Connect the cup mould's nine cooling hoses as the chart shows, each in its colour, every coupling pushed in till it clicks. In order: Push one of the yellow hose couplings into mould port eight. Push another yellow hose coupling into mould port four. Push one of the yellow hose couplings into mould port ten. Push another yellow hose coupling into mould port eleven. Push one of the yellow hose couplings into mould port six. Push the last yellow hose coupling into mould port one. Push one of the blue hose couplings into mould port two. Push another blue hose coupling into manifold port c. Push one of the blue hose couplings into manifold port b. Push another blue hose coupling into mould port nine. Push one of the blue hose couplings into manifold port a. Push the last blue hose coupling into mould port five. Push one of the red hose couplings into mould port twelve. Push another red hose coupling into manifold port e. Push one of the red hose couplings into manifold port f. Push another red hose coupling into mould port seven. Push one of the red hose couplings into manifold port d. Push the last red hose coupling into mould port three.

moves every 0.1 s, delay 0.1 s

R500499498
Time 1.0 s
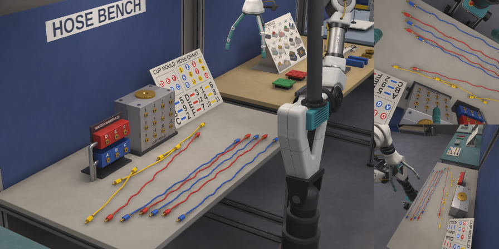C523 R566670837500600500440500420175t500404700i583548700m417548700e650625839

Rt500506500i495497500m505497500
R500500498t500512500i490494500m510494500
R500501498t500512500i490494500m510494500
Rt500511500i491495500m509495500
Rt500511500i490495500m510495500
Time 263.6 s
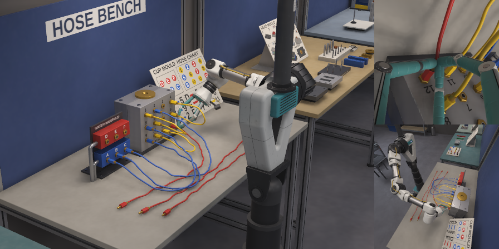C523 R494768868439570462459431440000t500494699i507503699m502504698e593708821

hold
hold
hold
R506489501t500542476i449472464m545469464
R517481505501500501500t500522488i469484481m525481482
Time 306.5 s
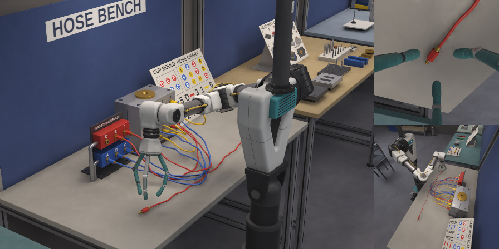C523 R466768720494596472578487439053t500468700i529517700m472516700e538709802

R503522495t500506500i490494500m505497500
R504528494t500505500i495497500m505497500
R504529495t500505499i496498499m505497499
R502526496t500515496i486492495m517490495
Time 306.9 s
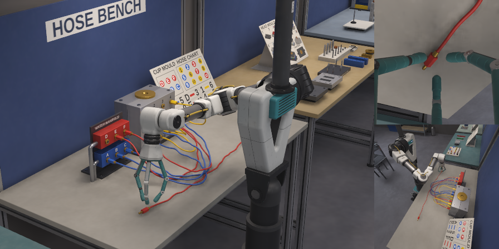C523 R467776719494596472578487439033t500478700i520512699m480511700e539713801

R501520498t500499500i499500500m500499500
R501514498t500495501m495503501
R500508498
hold
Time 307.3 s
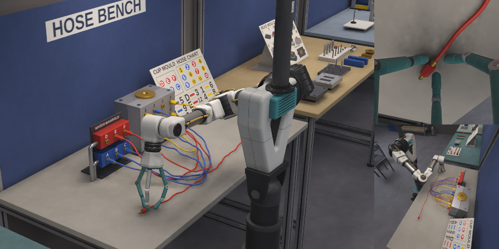C523 R468781719494596472578487439030t500478699i518511699m481511699e540715800

hold
Ri502500501
hold
Rt500498501
Rt500501501i500499501m502499501
R500502499t500504501i498498501m503498501
R500503499t500505500i497497500m504498500
R501504498t500506500i497497501m505497500
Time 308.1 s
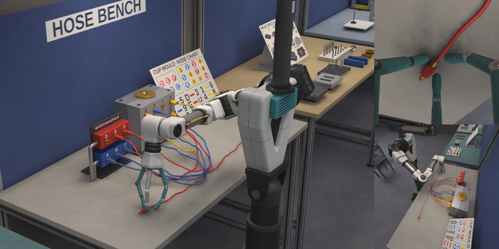C523 R467781719494596473578488439026t500481700i516511699m483510700e540715800

Rt500505500i497497501m505497500
Rt500505500i497497501m505497500
Rt500499500i496497500m500499499
Rt500499500i496497500
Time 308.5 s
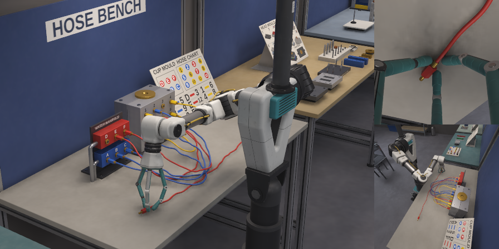C523 R467781719493596473578488439017t500486700i512508700m486509700e540715800

Ri496497500
Ri496497500
Ri496497500
Ri496497500
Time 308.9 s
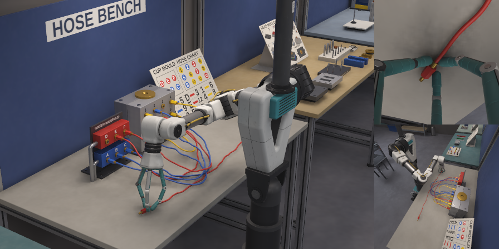C523 R467781719493596473578488439014t500486699i507505700m485508700e540715800

Rt500508497i489493495m511494496
Rt500525489i469481482m532482484
R501501499t500540480i454472466m547473470
R501488499t500542478i452470463m544473469
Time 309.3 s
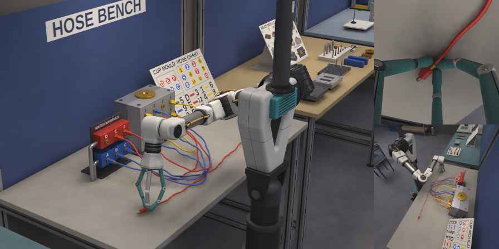C523 R467782719493596472578488439002t500488697i502504698m495504695e540716800

R500475501500502500500i453470463m542474471
R497461508501508500500t500534484i459474471m535478479
R495456516502515499500t500529488i466478478m528482485
R493460522503520499500
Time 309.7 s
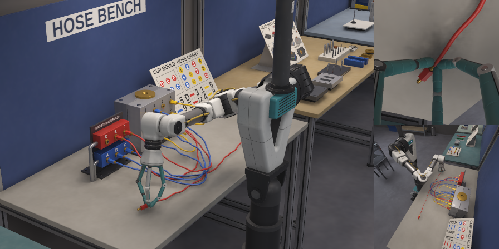C523 R467777719493596473577488437001t500489697i502504698m496504695e540714801

R491467526503523498500
R491474528503524499500
R490477528503525499500m529482484
R490478529503525500500
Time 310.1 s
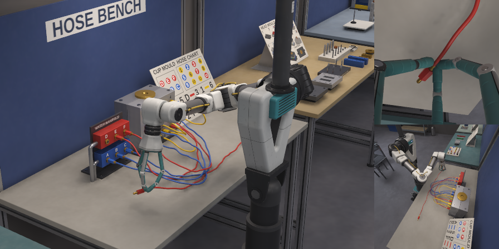C523 R464765728488597478559489420002t500489697i502504698m496504695e541708805

R490478529503526500500
R491479529502526501500
R491479528502526501500
R490479528501526502500
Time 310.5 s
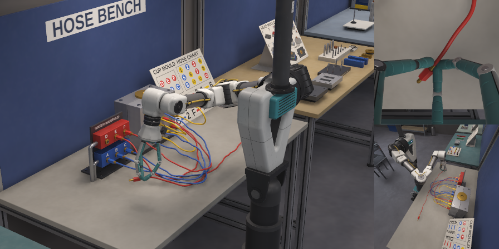C523 R461759738483597484535491407002t500489697i502504698m496504695e543706807

R490479528501526502500
R490479528501525502500
R490479528500525502500
R490480528500525503500
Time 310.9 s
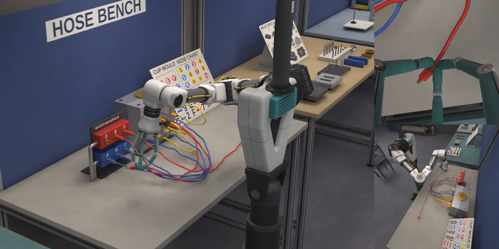C523 R458753747478597490509492401002t500489697i502504698m496504695e544704809

R491480528499526504500
R491481528499526504500
R490481527499526504500
R487484526499525504500
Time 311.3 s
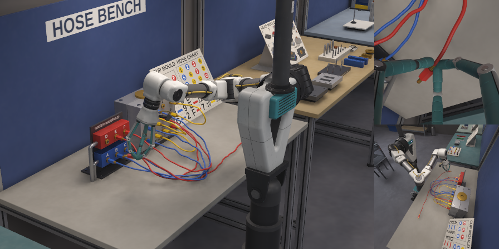C523 R455748755473596495486491401002t500489697i502504698m496504695e546703811

R483488526499525504500
R479494526499524503500
R476499523499523502500
R477504519500519502500
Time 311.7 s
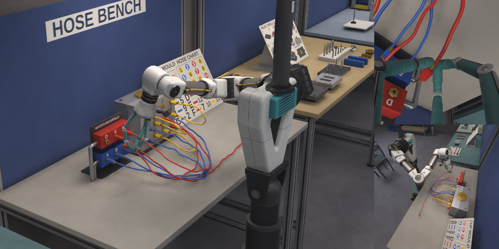C523 R449744765468595502459488410002t500489697i502504698m496504695e545702810

R479506514500515501500
hold
R493502504
hold
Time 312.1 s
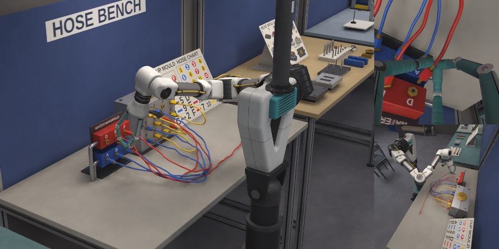C523 R443746770469595507445488417002t500489697i502504698m496504695e542703808

hold
hold
R496500501499497498500
R492500504498493496500
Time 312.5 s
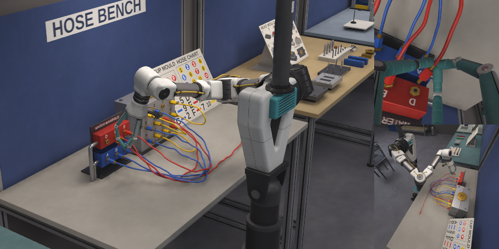C523 R443746771469595507445488417002t500489697i502504698m496504695e542703808

R488500507497490495500
R486500508496489495500
R486500508497492496500
R486499508
